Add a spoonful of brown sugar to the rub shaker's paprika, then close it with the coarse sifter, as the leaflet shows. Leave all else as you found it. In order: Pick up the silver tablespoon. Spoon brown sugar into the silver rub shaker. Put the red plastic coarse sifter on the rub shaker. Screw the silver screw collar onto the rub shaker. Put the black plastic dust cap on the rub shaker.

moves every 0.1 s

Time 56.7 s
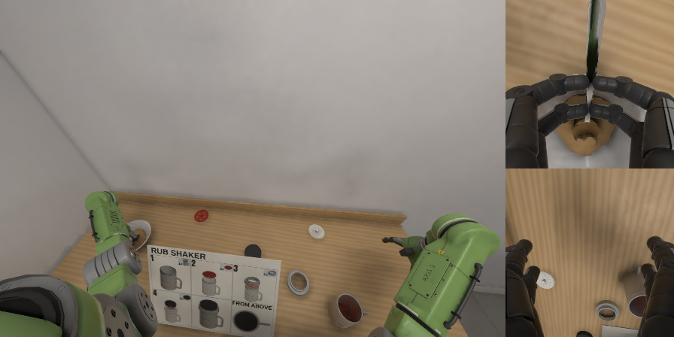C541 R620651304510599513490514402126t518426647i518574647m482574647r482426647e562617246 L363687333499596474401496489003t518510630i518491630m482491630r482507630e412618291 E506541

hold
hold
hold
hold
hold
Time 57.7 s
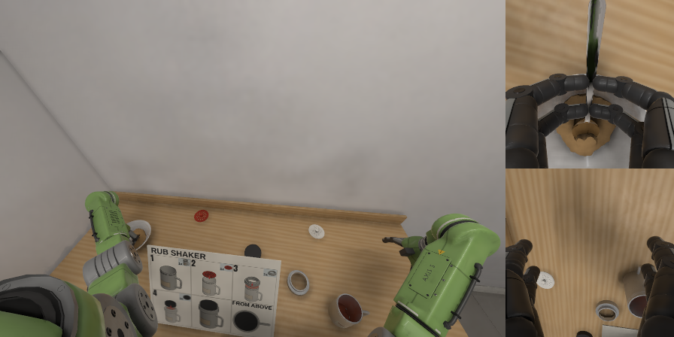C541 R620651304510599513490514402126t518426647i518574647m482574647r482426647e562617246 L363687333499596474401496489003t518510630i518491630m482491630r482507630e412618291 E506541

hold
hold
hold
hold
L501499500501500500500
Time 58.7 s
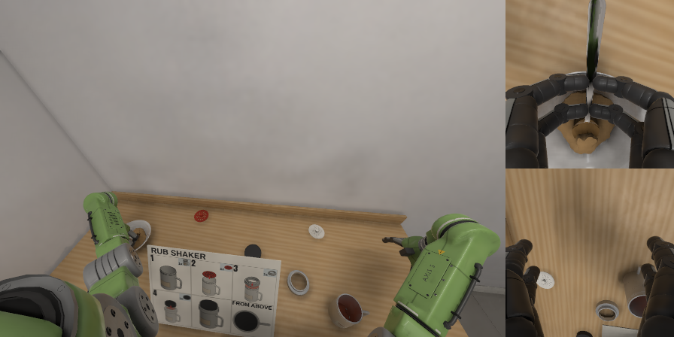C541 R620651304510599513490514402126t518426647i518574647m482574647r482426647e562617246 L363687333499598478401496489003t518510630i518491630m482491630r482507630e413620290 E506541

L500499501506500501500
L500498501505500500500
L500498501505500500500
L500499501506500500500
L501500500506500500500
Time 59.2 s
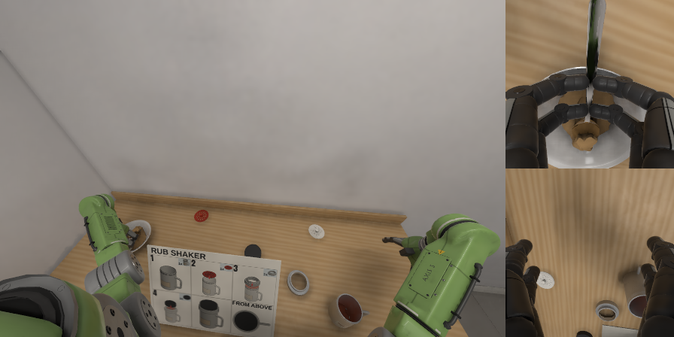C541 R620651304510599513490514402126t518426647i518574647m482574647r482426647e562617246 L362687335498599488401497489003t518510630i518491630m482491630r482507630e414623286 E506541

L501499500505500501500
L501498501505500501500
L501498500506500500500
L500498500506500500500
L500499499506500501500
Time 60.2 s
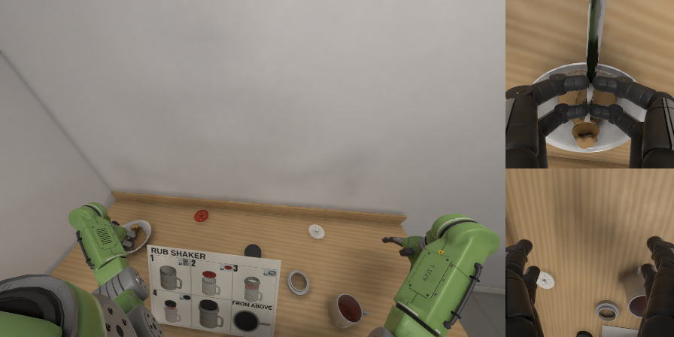C541 R620651304510599513490514402126t518426647i518574647m482574647r482426647e562617246 L362687336497600507401498488003t518510630i518491630m482491630r482507630e418629278 E506541

L501499498506500501500
L501499498506500500500
L501499497505500500500
L501499497505500500500i499505497m499504498
L501498497505500500500
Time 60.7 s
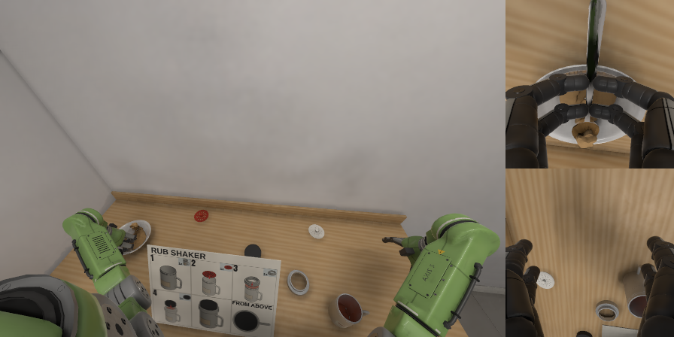C541 R620651304510599513490514402126t518426647i518574647m482574647r482426647e562617247 L362686336496599517401498488003t518510630i518491630m482491630r482507630e420632274 E506541

L500497497504500500500
L500496497504500501500
L501496496503500501500
L501495495503500500500
L501495496
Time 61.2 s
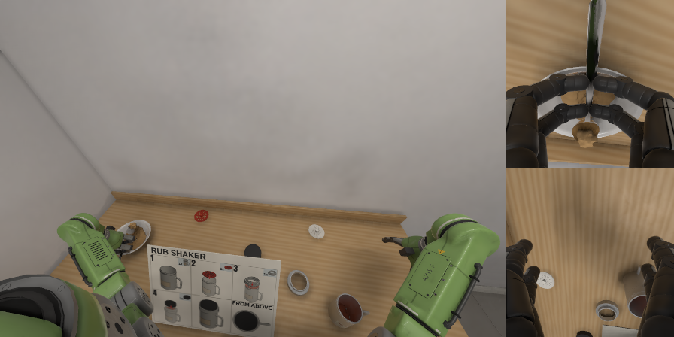C541 R620651304510599513490514402126t518426647i518574647m482574647r482426647e562617247 L363685334496597523401499488003t518510630i518491630m482491630r482507630e422633271 E506541

L500496496502500500500
L500497497
L500497497501500500500
hold
hold
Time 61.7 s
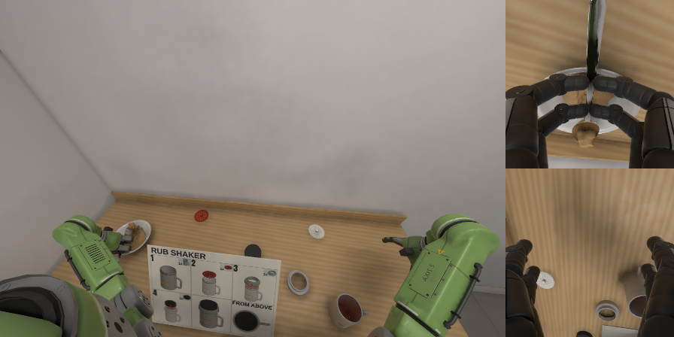C541 R620651304510599513490514402126t518426647i518574647m482574647r482426647e562617247 L363683334496597525401499488003t518510630i518491630m482491630r482507630e422634270 E506541

L501499499
hold
hold
L501498498
L501498497499500500500
L500498495497499500500
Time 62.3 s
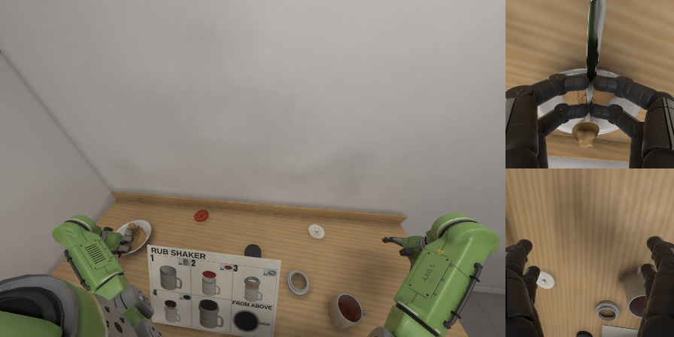C541 R620651304510599513490514402126t518426647i518574647m482574647r482426647e562617247 L363683333496597523401499488003t518510630i518491630m482491630r482507630e423634270 E506541

L500497494495499500500
L500496492493499499500
L501496491491499499500
L501495491489499499500
L501495491488499499500
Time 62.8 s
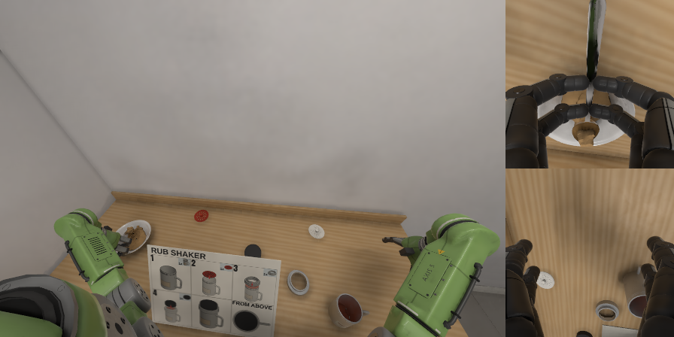C541 R620651304510599513490514402126t518426647i518574647m482574647r482426647e562617247 L363682329497599511401498486003t518510630i518491630m482491630r482507630e421631273 E506541

L500495491488499499500
L500496491488498499500
L501495492487498499500
L502496492487498498500
L501495493487498498500
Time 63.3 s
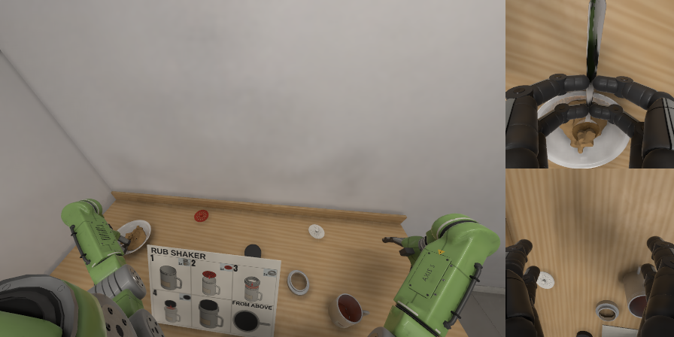C541 R620651304510599513490514402126t518426647i518574647m482574647r482426647e562617247 L363680324499599486401497484003t518510630i518491630m482492630r482507630e417625279 E506541

L501496494486497498500i499505498m499503498
L501497495486497499500
L501497497487497499500i499505498m499503498
L501498499489498498500i499505497m499503497
L501499499490498498500i499504497m499503498
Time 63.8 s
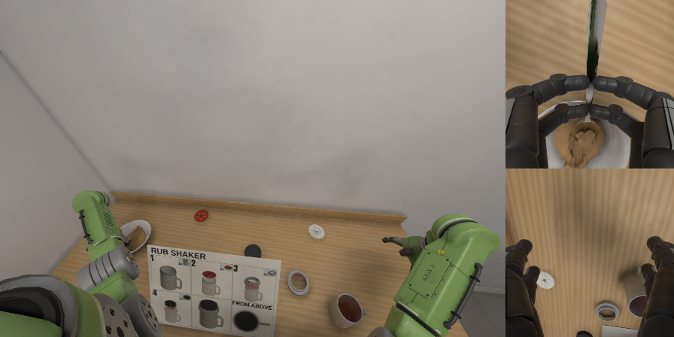C541 R620651304510599513490514402126t518426647i518574647m482574647r482426647e562617246 L363679322503593464402496480003t518510630i518492630m482491630r482507630e413617287 E506541

L501500500491498498500i499504497m499503498
L501500501492498499500i499504497m499503498
L501500502493498499500i499505497m499503498
L501501501494498499500i499505497m499503498
L500501500i499505497m499503498
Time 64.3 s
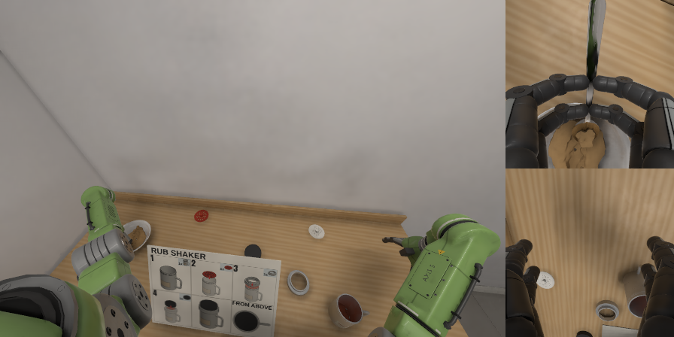C541 R620651304510599513490514402126t518426647i518574647m482574647r482426647e562617246 L364680323507587452403495477003t518510630i518491630m482491630r482507630e408611295 E506541

L500503500499500500500i499505497m499503498
L500504501501500500500i499505497m499503498
L500505502502500501500i499505497m499503498
L500505502503500501500i499505497m499503498
L500505502503500501500i499505497m499503498
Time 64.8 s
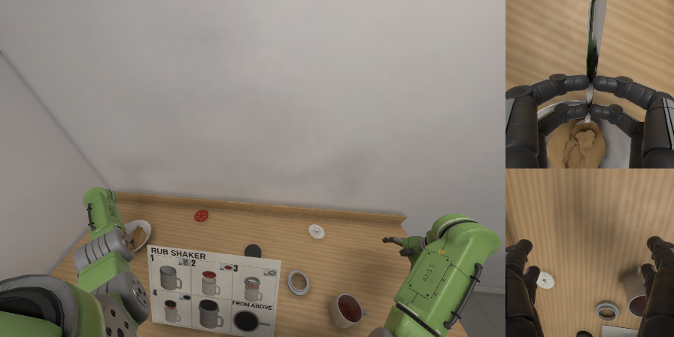C541 R620651304510599513490514402126t518426647i518574647m482574647r482426647e562617246 L363682324507588454403495477003t518510630i518491630m482491630r482507630e407612296 E506541

L500504503504500501500i499505497m499503498
L500504502504500501500i499505498m499503499
L500503502504500501500i499505498m499503499
L500502502503500501500i499505498m499503499
L500503502503500501500i499504497m499503498
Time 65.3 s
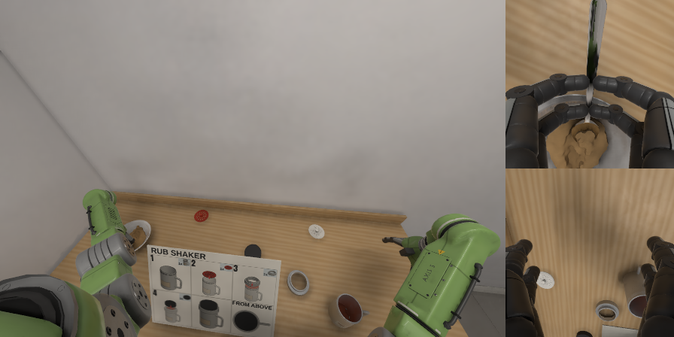C541 R620651304510599513490514402126t518426647i518574647m482574647r482426647e562617246 L363684326505591459403495477003t518510630i518492630m482491630r482507630e408614295 E506541

L500503502504500501500i499504497m499503498
L499503502504500500500i499504497m499503498
L499502503504500500500i499504497m499503499
L499502503503500501500i499505497m499503499
L501502504503500501500
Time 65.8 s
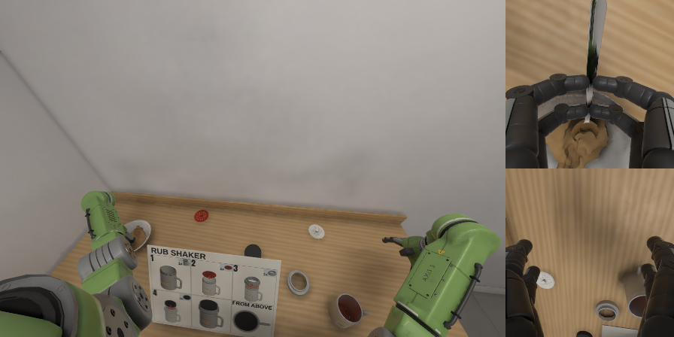C541 R620651304510599513490514402126t518426647i518574647m482574647r482426647e562617246 L362686328504594465403496476003t518510630i518492630m482491629r482507630e409617293 E506541

L501502503
L501501503502500500500
L501500502502500500500
L501501501502500501500
L500500500
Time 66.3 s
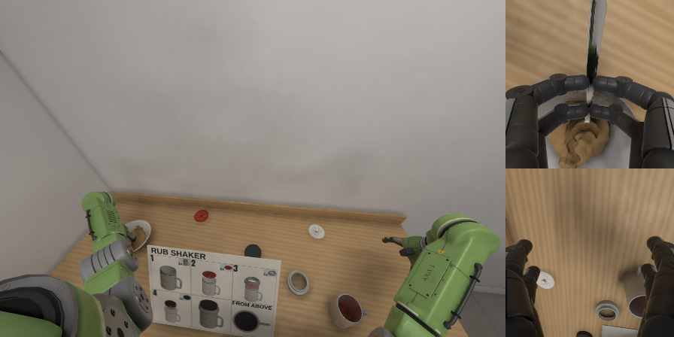C541 R620651304510599513490514402126t518426647i518574647m482574647r482426647e562617246 L362687330503595469403496476003t518510630i518492630m482491629r482507630e409618293 E506541

L500499500
L500499500
hold
hold
hold
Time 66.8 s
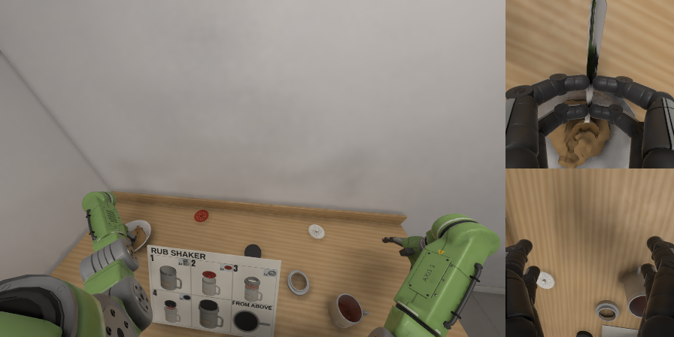C541 R620651304510599513490514402126t518426647i518574647m482574647r482426647e562617246 L362687331503595469403496476003t518510630i518492630m482491629r482507630e409618293 E506541

hold
hold
hold
hold
hold
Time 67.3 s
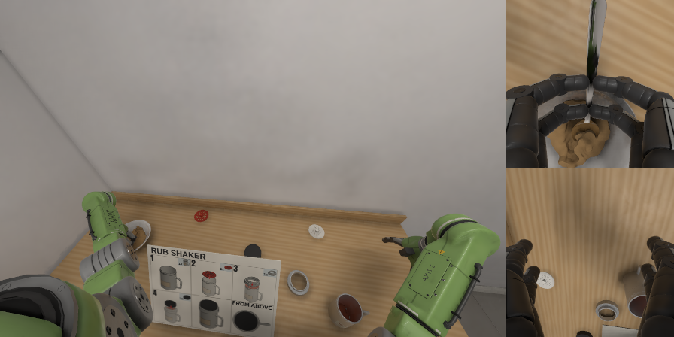C541 R620651304510599513490514402126t518426647i518574647m482574647r482426647e562617246 L362687331503595469403496476003t518510630i518492630m482491629r482507630e409618293 E506541

hold
Li499505497m499503499
Li499505497m499503500
Li499505497m499503500
Li499505497m499503500
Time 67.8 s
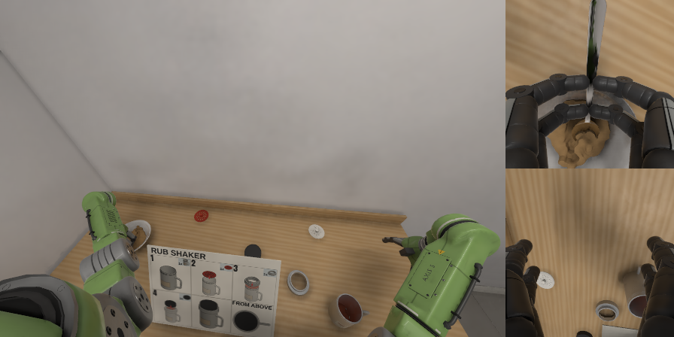C541 R620651304510599513490514402126t518426647i518574647m482574647r482426647e562617246 L362687331503595469403496476003t518510630i518492630m482491630r482507630e409618293 E506541

Li499505497m499502499
Li499505497m499502499
Li499505497m499502500
Li499505497m499502500
Li499505497m499502500
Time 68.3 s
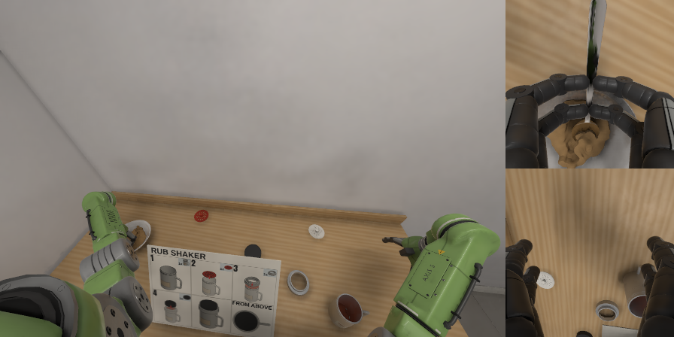C541 R620651304510599513490514402126t518426647i518574647m482574647r482426647e562617246 L362687331503595469403496476003t518510630i518492630m482491630r482507630e409618293 E506541

Li499505497m499502500
Li499505497m499502500
Li499505497m499502500
Li499505497m499502500
Li499505497m499502500
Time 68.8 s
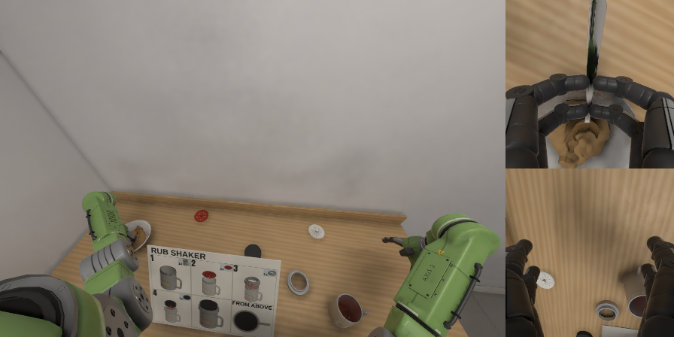C541 R620651304510599513490514402126t518426647i518574647m482574647r482426647e562617246 L362687331503595469403496476003t518510630i518492630m482491630r482507630e409618293 E506541

Li499505497m499502500
Li499505497m499502500
Li499505497m499502500
Li499505496m499502500
hold
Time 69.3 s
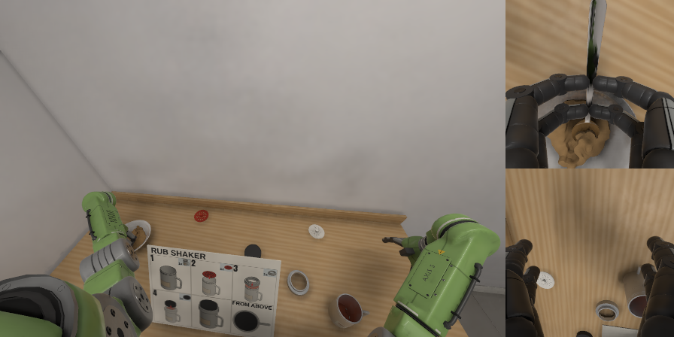C541 R620651304510599513490514402126t518426647i518574647m482574647r482426647e562617246 L362687331503595469403496476003t518510630i518492630m482491630r482507630e409618293 E506541

hold
hold
hold
hold
hold
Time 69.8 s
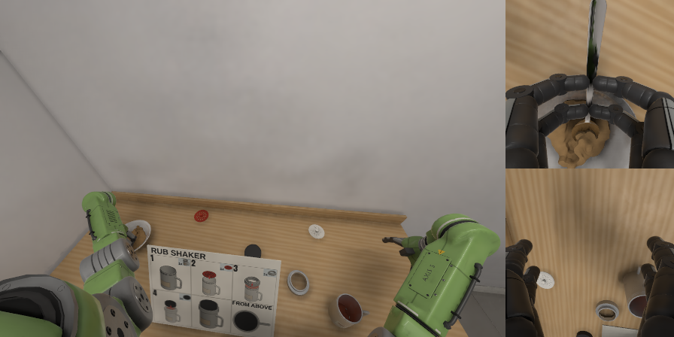C541 R620651304510599513490514402126t518426647i518574647m482574647r482426647e562617246 L362687331503595469403496476003t518510630i518492630m482491630r482507630e409618293 E506541

hold
hold
hold
hold
hold
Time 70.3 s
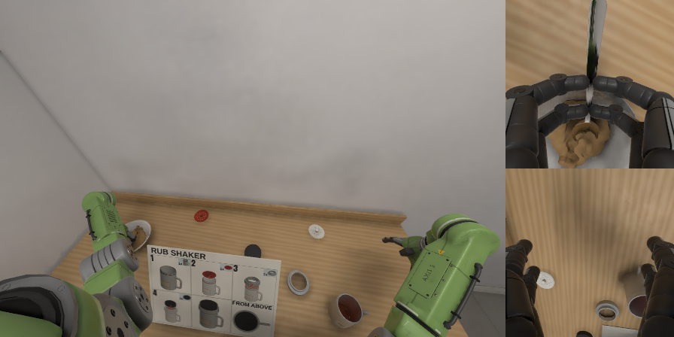C541 R620651304510599513490514402126t518426647i518574647m482574647r482426647e562617246 L362687331503595469403496476003t518510630i518492630m482491630r482507630e409618293 E506541

hold
L501499499
L501499500
L501499501501500500500i499505496m499502500
L500499502i499505496m499502500
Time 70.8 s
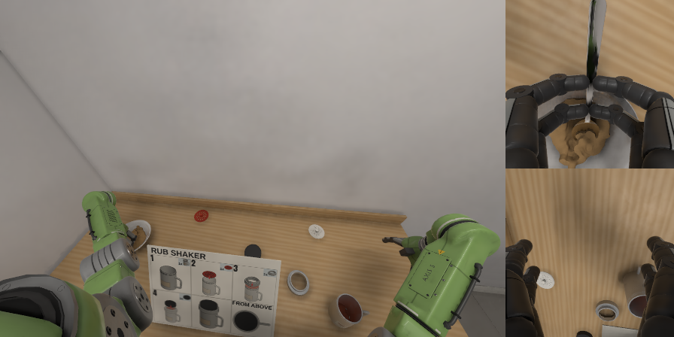C541 R620651304510599513490514402126t518426647i518574647m482574647r482426647e562617246 L362687331503595470403496476003t518510630i518492630m482491630r482507630e409618293 E506541

L500499502501500500500i499505496m499502500
L500498503502500500500i499505496m499502500
L501498503503500501500i499505496m499502499
L501498503504500501500i499505496m499502499
L501498502504500501500i499505496m499502499
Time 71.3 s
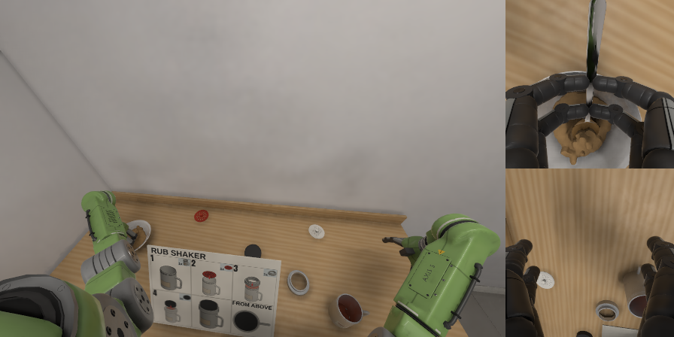C541 R620651304510599513490514402126t518426647i518574647m482574647r482426647e562617246 L362687333503597475403496476003t518510630i518491630m482492630r482507630e410619292 E506541

L499498501505499501500i499505496m499502499
L499499501505499501500i499506496m499502499
L500499501505500501500i499506496m499502499
L501499501505500501500i499506497m499502500
L500499501505500501500i499505497m499502499
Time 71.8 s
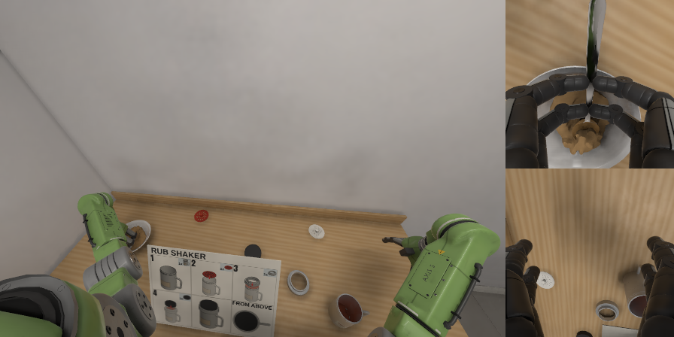C541 R620651304510599513490514402126t518426647i518574647m482574647r482426647e562617246 L362687335501599483403497475003t518510630i518491630m482492630r482507630e412622289 E506541

L500499501505500501500i499505497m499502499
L500498502505500501500i499505497m499502499
L500498501505500501500i499505497m499502499
L500498501505500501500i499505497m499502499
L501498501505500501500i499505497m499502499
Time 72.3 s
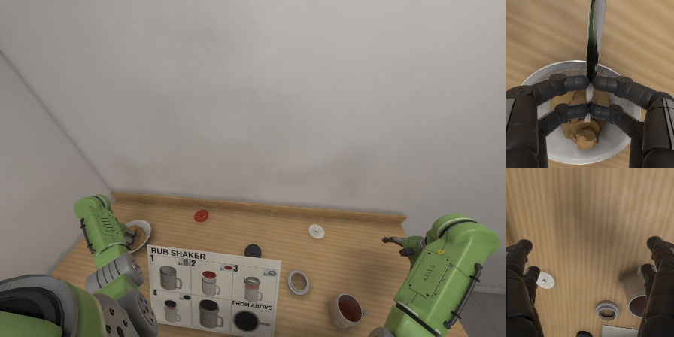C541 R620651304510599513490514402126t518426647i518574647m482574647r482426647e562617246 L361686336500600490403497475003t518510630i518491630m482492630r482507630e413625286 E506541

L501498501505500502500i499505497m499502499
L501498500506500501500i499505497m499502499
L501498500506500501500i499505497m499502499
L501497500505500501500i499505497m499502499
L502498499505500501500i499505497m499502499
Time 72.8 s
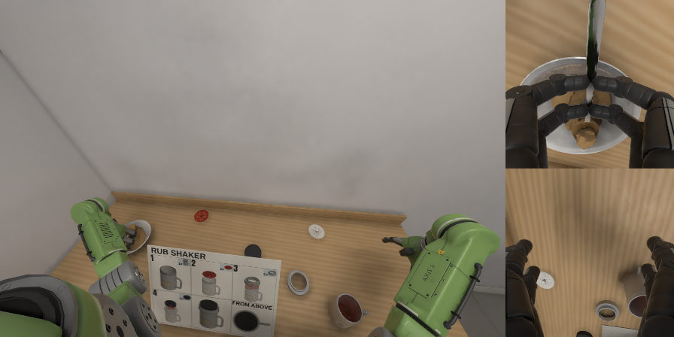C541 R620651304510599513490514402126t518426647i518574647m482574647r482426647e562617246 L361686337497600500403497475003t518510630i518491630m482492630r482507630e415628282 E506541

L501498498505500501500i499505497m499502499
L501499497505501501500i499505497m499502499
L500498498506501501500i499505497m499502499
L500498497506502501500i499505497m499502499
L500498497505502501500i499505497m499502499
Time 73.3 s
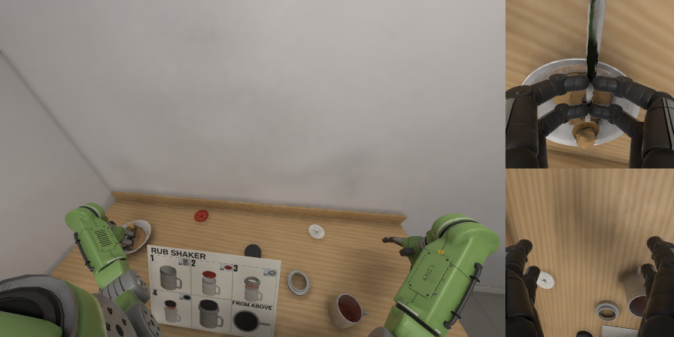C541 R620651304510599513490514402126t518426647i518574647m482574647r482426647e562617246 L361685337496599509403498476003t518510630i518491630m482492630r482507630e418632278 E506541

L500498497505502501500i499505497m499502499
L500498497505501501500i499505497m499502499
L500498497505501501500i499505497m499502499
L500498497504502501500i499505497m499502499
L500498497504502501500i499505497m499502499
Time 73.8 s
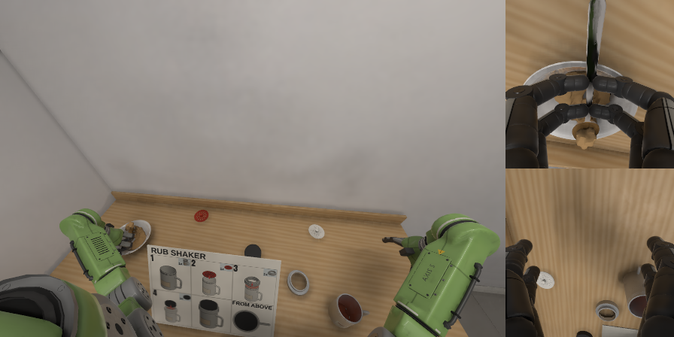C541 R620651304510599513490514402126t518426647i518574647m482574647r482426647e562617247 L361685336495598518402498479003t518510630i518491630m482492630r482507630e420634274 E506541

L500498496505502501500i499505497m499502499
L501498496505502501500i499505497m499502499
L501498496504502501500i499505497m499502499
L501497496504502500500i499505497m499502499
L501498496504502500500i499505497m499502499
